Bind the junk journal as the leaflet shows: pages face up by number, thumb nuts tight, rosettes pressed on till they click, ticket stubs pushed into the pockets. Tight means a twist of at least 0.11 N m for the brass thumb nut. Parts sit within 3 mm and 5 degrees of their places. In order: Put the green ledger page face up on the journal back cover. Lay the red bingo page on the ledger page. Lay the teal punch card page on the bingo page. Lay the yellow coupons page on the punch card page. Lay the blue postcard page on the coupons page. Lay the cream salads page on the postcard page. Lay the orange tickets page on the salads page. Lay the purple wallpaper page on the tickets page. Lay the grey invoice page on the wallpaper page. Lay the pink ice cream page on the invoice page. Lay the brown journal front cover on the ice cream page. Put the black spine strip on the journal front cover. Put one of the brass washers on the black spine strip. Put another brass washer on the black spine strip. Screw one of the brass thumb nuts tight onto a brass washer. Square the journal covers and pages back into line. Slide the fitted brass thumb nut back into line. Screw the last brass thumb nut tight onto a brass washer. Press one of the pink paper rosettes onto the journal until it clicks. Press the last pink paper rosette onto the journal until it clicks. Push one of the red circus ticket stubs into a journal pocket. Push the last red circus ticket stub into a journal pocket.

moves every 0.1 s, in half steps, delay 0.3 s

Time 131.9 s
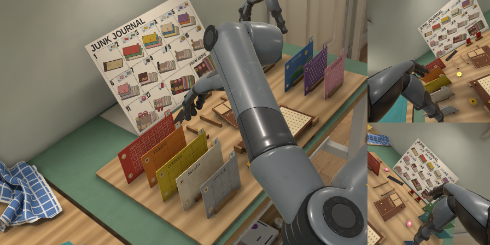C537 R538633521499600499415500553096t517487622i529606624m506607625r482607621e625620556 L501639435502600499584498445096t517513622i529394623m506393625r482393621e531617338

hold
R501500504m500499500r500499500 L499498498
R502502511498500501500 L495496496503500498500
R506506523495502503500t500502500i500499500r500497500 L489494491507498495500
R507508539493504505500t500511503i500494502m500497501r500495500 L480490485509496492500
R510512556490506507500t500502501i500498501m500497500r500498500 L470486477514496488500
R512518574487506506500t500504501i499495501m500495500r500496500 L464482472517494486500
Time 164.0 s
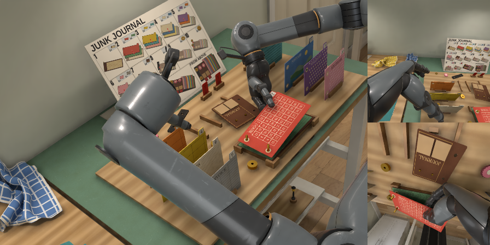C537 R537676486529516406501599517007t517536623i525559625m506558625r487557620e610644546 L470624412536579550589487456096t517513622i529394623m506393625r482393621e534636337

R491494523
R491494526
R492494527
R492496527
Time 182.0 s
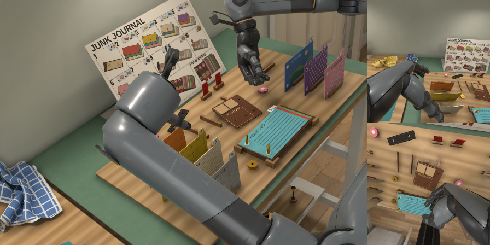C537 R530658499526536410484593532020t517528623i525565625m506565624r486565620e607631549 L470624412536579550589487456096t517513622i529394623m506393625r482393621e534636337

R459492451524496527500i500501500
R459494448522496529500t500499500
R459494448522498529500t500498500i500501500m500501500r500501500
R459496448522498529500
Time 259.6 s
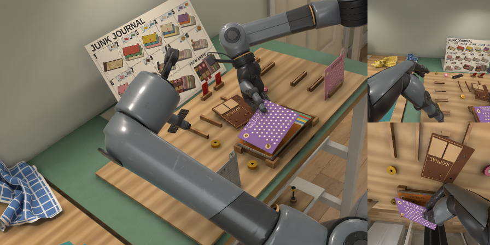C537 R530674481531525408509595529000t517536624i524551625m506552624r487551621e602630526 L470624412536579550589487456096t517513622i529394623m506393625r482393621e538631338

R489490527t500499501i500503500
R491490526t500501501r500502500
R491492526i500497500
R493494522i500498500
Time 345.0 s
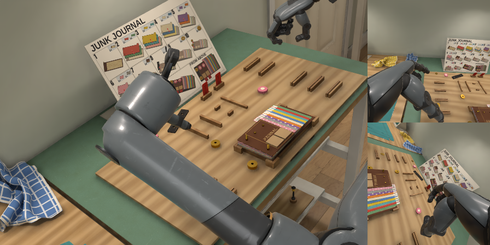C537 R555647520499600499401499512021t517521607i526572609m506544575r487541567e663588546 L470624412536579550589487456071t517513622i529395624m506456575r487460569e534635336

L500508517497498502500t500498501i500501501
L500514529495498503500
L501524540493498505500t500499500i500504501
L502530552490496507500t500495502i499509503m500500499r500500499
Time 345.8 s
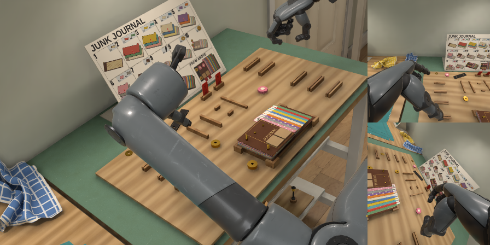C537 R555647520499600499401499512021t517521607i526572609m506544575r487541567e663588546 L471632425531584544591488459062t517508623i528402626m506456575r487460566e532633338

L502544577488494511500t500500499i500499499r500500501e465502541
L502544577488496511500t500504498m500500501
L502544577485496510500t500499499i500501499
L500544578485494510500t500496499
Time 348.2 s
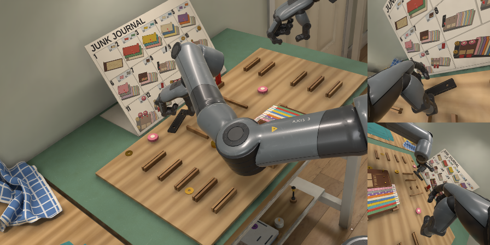C537 R555647520499600499401499512021t517521607i526572609m506544575r487541567e663587546 L470686500497600501598503478024t518481608i526426609m506456575r487460567e512639407

hold
hold
L500500500
hold
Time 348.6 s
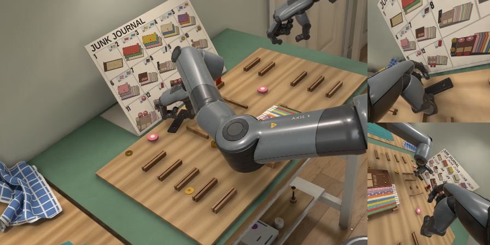C537 R555647520499600499401499512021t517521607i526572609m506544575r487541567e663588546 L469688501497600501598503478024t518481608i526426609m506456575r487460567e511637407

hold
L500500500
L500502500
L500506500
L500510500
L500512500
L500510500
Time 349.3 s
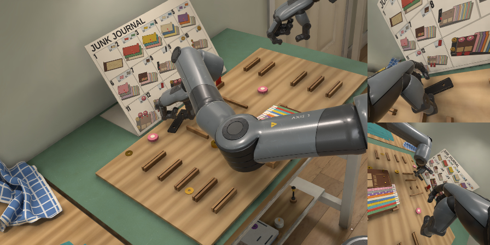C537 R555647520499600499401499512021t517521607i526572609m506544575r487541567e663588546 L469689501497600501598503478024t518481608i526426609m506456575r487460567e511637408

L500510500
L500510500
L500508500
L500506500
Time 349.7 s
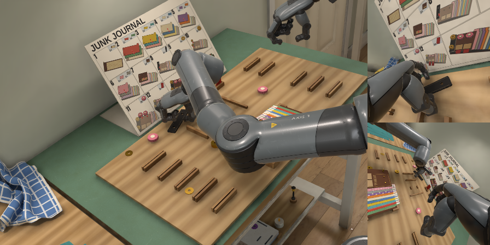C537 R555647520499600499401499512021t517521607i526572609m506544575r487541567e663588546 L469691501497600501598503478024t518481608i526426609m506456575r487460567e512638408

hold
hold
L499504498t500498500i500502500
Lt500496500i500505500
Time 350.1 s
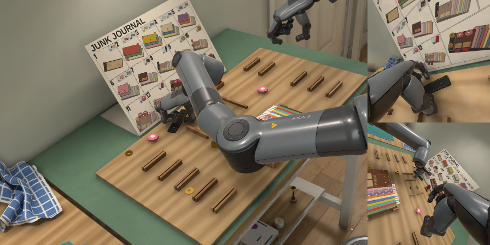C537 R555647520499600499401499512021t517521607i526572609m506544575r487541567e663588546 L469692501497600501598503478024t517481607i526426609m506456575r487460567e512639408

hold
Lt500496500i500505500
Li500505500
hold
Lt500498500i500504500
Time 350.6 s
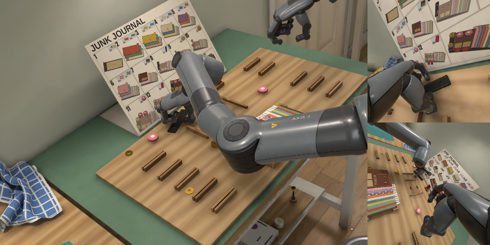C537 R555647520499600499401499512021t517521607i526572609m506544575r487541567e663588546 L469692501497600501598503478018t517478607i526431609m506456575r487460567e512639408

Lt500497500i500505500
Lt500497500
Lt500496500i500505500
Lt500496501i500505500
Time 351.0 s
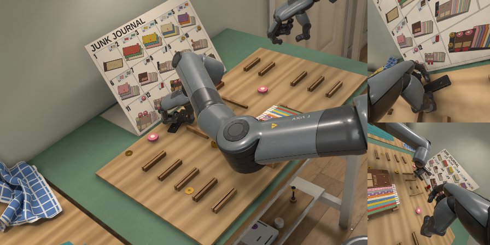C537 R555647520499600499401499512021t517521607i526572609m506544575r487541567e663588546 L469692501497600501598503478013t518475607i525436609m506456575r487460567e512639408

Lt500495501
Lt500495500i500506499
Lt500494500i499507499
Lt500494499
Li499508498
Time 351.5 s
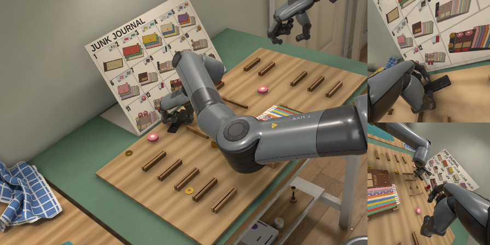C537 R555647520499600499401499512021t517521607i526572609m506544575r487541567e663588546 L469692501497600501598503478010t517474608i525438610m506456575r487460567e512639408

Li499509498
hold
L499506498t500493498i499509497
L501504497t501497498i500506496m500500499
L501500497t501494497i499508495m500500498r500500498
L500494500t502492496i500509494m500500497r500500497
L500486500m500500497
L500482500m500500497r500500497
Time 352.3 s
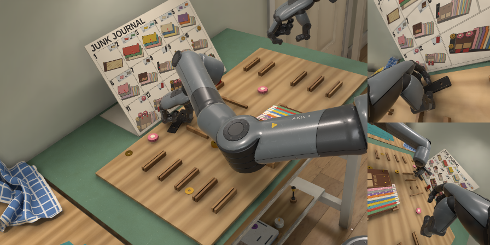C537 R555647520499600499401499512021t517521607i526572609m506544575r487541567e663588546 L469692501497600501598504478009t516474609i525441612m506456575r487460567e511638408

L500484500m500500497r500500497
L500486500
L500488500m500500497r500500497
hold
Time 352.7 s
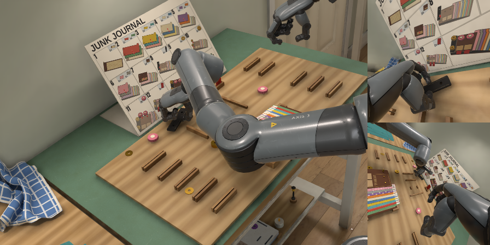C537 R555647520499600499401499512021t517521607i526572609m506544575r487541567e663588546 L469689501497600501598503478009t516473609i525440612m506456571r487460563e511637408

Lm500500497r500500497
hold
Lm500500497r500499498
hold
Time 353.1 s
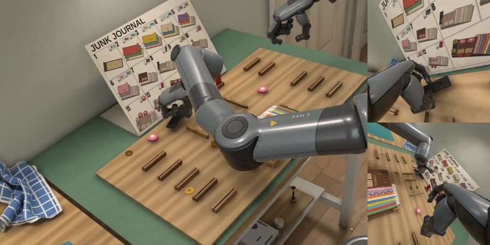C537 R555647520499600499401499512021t517521607i526572609m506544575r487541567e663588546 L469687501497600501598503478009t516473609i525440612m506456567r487459559e511636407

L500498500
L502496499m500499498r500499499
L503492498500498500500
L507486495500496500500
L509480492500494500500
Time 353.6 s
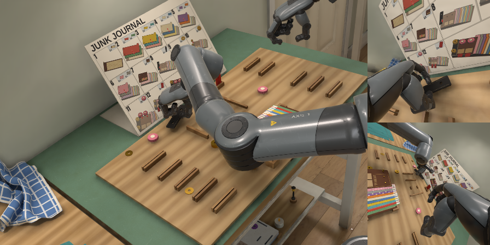C537 R555647520499600499401499512021t517521607i526572609m506544575r487541567e663588546 L469687501497600501598503478009t516473609i525440612m506456564r487458558e511636407

L512472489500492500500
L517464486500488500500
L522464480500484500500
L529466475500480500500
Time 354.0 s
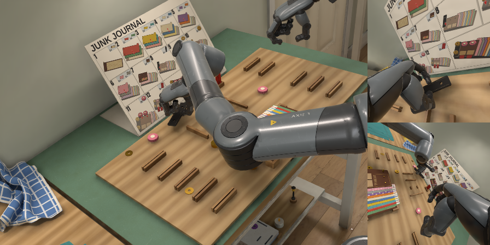C537 R555647520499600499401499512021t517521607i526572609m506544575r487541567e663588546 L471683499497600501598504483009t516473609i525440612m506455563r487458557e510635406

L536474471500476500500e495478493
L540482466499474498500e493464493
L545488459499470498500e493458493
L552494455497466499500e494460495
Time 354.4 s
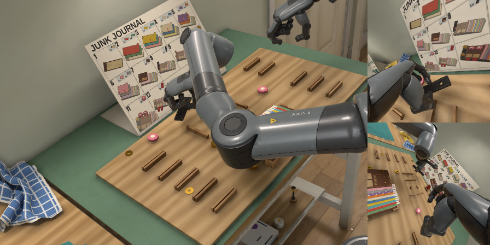C537 R555647520499600499401499512021t517521607i526572609m506544575r487541567e663587546 L478676494496600501600504497009t516473609i525440612m506455563r487458557e509631404

L556496454497466499500e497460502
L556496454499464498500e497462499
L556496454499464498500e497460502
Re500502500 L555498453497464499500e501462504
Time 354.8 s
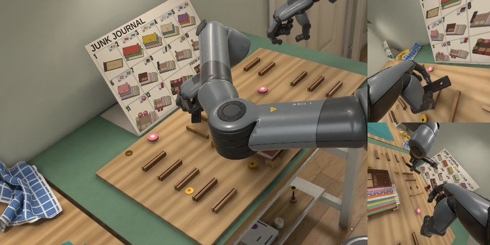C537 R555647520499600499401499512021t517521607i526572609m506544575r487541567e663587546 L489674485496600500598504521009t516473609i525440612m506455563r487458557e508622403

L557498452497464499500e502468506
Re500500500 L556496454499466498500e502466503
L555498453499466498500e502468503
L555498453499464498500e502470503
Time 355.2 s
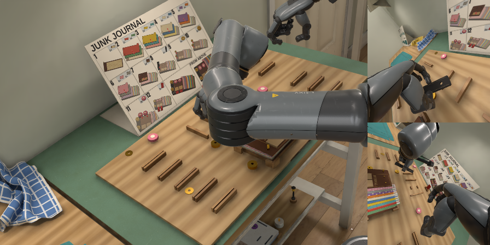C537 R555647520499600499401499512021t517521607i526572609m506544575r487541567e663588546 L501673475496600499589504546009t516473609i525440612m506455563r487458557e508614403

L555500453499464498500e503472505
L553500457499466498500e505470504
L546502461497470499500e504478502
L540504466497474499500e502484503
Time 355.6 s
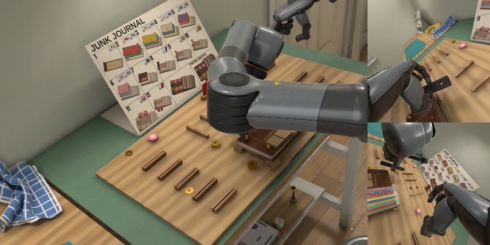C537 R555647520499600499401499512021t517521607i526572609m506544575r487541567e663587546 L513673465496600499574504567009t516473609i525440612m506455563r487458557e508608403

L531506474499480498500e502480503
L524510481499484498500e503480505
L515512487499488498500e505486507
L508510494500492500500
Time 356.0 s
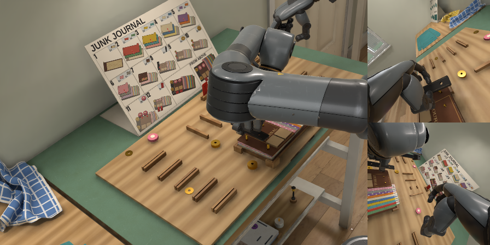C537 R555647520499600499401499512021t517521607i526572609m506544575r487541567e663587546 L522673457496600498560504580009t516473609i525440612m506455563r487458557e509603404

L505510497500496500500e503492505
L503508498499498498500
L502504499e503486505
L502502499500498500500
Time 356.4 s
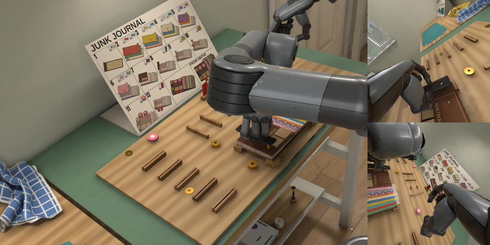C537 R555647520499600499401499512021t517521607i526572609m506544575r487541567e663588546 L524676455496600497555504584009t516473609i525440612m506455563r487458557e510601405

hold
Le501494502
hold
L500500500
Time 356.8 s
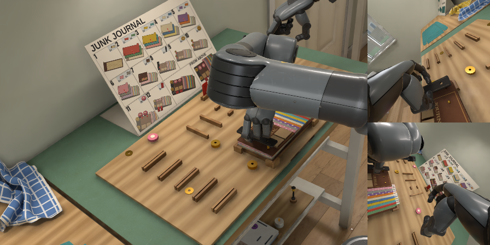C537 R555647520499600499401499512021t517521607i526572609m506544575r487541567e663587546 L525677455497600497554505584009t516473609i525440612m506455563r487458557e510599406

hold
L500502500
Le504488502
L500504500
L500504500e505484507
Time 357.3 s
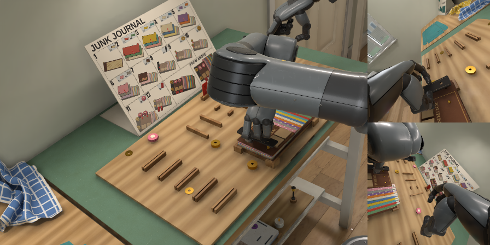C537 R555647520499600499401499512021t517521607i526572609m506544575r487541567e663587546 L525677455497600497554504584009t516473609i525440612m506455563r487458557e510599406

L500506500
L499504498e506484505
L501506497
L502504499501500502500e507486507
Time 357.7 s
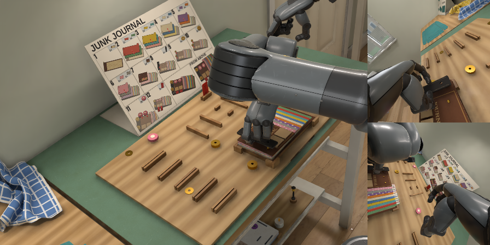C537 R555647520499600499401499512021t517521607i526572609m506544575r487541567e663587546 L525678455497600497554505584009t516473609i525440612m506455563r487458557e511596408

L500504500
L500504500e506486508
L500506500e507484510
L500506500
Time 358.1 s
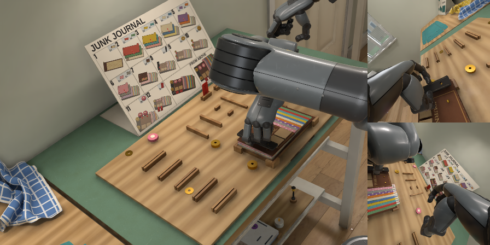C537 R555647520499600499401499512021t517521607i526572609m506544575r487541567e663588546 L525679455496600497554504584009t516473609i525440612m506455563r487458557e513593409

L500504500
L500504500
hold
L500502500
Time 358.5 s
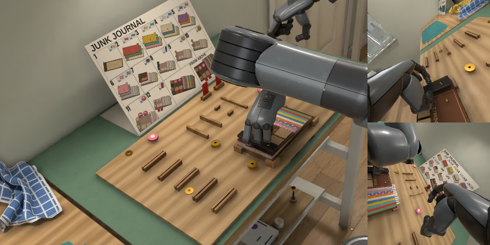C537 R555647520499600499401499512021t517521607i526572609m506544575r487541567e663587546 L525680455496600497554505584009t516473609i525440612m506455563r487458557e513591410

hold
hold
hold
hold
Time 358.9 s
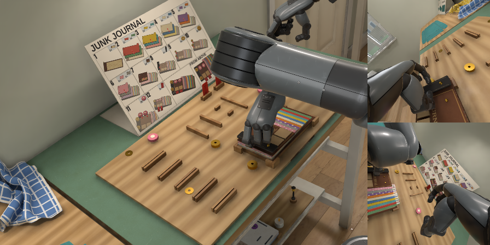C537 R555647520499600499401499512021t517521607i526572609m506544575r487541567e663587546 L525681455496600497554504584009t516473609i525440612m506455563r487458557e513592411

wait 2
L500502500
hold
L500504500
L502506499
L502506499e502496503
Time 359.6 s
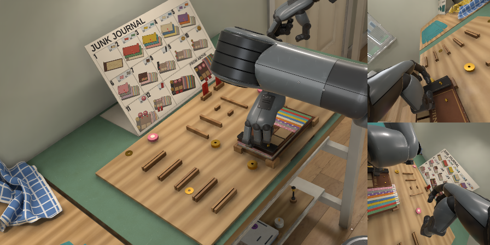C537 R555647520499600499401499512021t517521607i526572609m506544575r487541567e663587546 L525681455496600497554504584009t516473609i525440612m506455563r487458557e513592411

L500504500
L500502500
hold
L500502500
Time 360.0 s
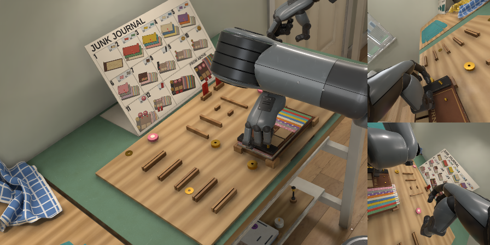C537 R555647520499600499401499512021t517521607i526572609m506544575r487541567e663587546 L525682455496600497554504584009t516473609i525440611m506455563r487458557e514592411

hold
hold
hold
Lt501497499i500505498
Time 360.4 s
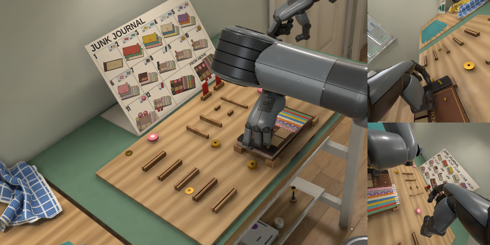C537 R555647520499600499401499512021t517521607i526572609m506544575r487541567e663587546 L525683455496600497554504584009t516473609i525440611m506455563r487458557e514592412

Lt499500500i500501500
Lt500501500i500499500
Lt500502500i500498500
Lt500503500i500497500
Lt501506500i501491499m500501504r500501504
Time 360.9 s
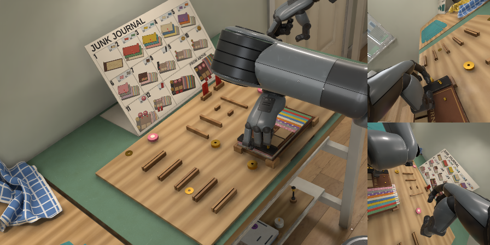C537 R555647520499600499401499512021t517521607i526572609m506544575r487541567e663587546 L525683455496600497554504584009t516473609i525440611m506455563r487458557e514592412

Lt500510500i501487498m500500506r500502506
Lt501507500i501490498m500500506r500502506
Lt501502499m500500506r500501505
Lt501497499m500500505r500500504
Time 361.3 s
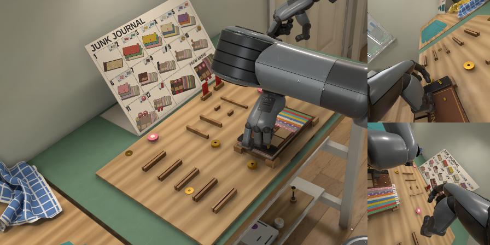C537 R555647520499600499401499512021t517521607i526572609m506544575r487541567e663587546 L525683455496600497554504584019t517480609i526432610m506456567r487459560e514592412

Lm500501504
Lm500500503
hold
Lm500500501
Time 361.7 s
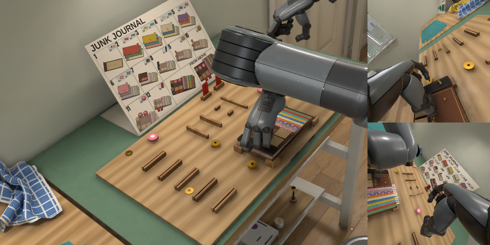C537 R555647520499600499401499512021t517521607i526572609m506544575r487541567e663587546 L525683455496600497554504584023t517481608i526427609m506456574r487460566e514592412

hold
L499498498
L499494498
L500484500
L500474500
L500468500
L502468499
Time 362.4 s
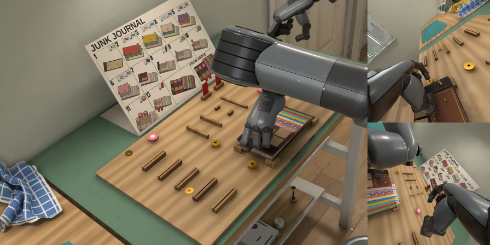C537 R555647520499600499401499512021t517521607i526572609m506544575r487541567e663587546 L525682455496600497554504584022t518480608i526427609m506456575r487460566e514591411

L500472500
L500482500
L500490500
hold
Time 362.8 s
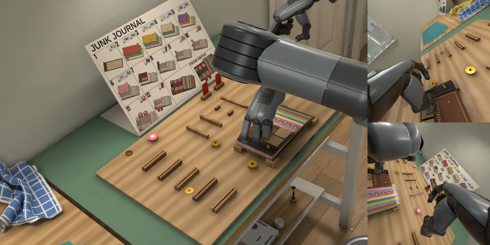C537 R555647520499600499401499512021t517521607i526572609m506544575r487541567e663587546 L525675455496600497554504584022t518480608i526427609m506456575r487460566e514588409

hold
hold
L495500496
L487502492i500501500
